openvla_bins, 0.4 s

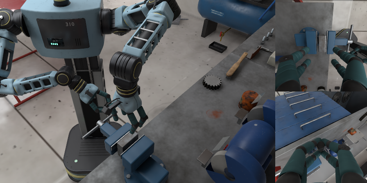R -125 68 1013, 75 60 29, 59 -80 10, 0, tips 20 -6 132, 19 7 130, -19 7 129, -19 -8 130. L -31 95 766, 0 73 69, -72 -48 50, 57, tips 19 37 131, 19 -36 131, -19 -36 131, -19 36 131. Camera 1748, 0 -73 -69

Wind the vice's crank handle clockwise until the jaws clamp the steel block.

89 130 72 128 128 128 1 129 128 127 128 127 127 128 127 127 129 127 129 127 128 128 128 128 128 132 128 128 128 128 128 128 128 128 128 128 128 128
